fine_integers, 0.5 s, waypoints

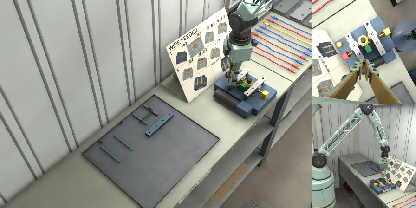R 700 -151 892, 0 0 -100, -78 63 0, 8. Base. Camera 122 929 2099, 46 -46 -76, -73 -69 -3
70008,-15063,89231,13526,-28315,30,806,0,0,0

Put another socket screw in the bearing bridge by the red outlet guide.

70003,-15066,89132,1764,-31385,35,36,4,2,4
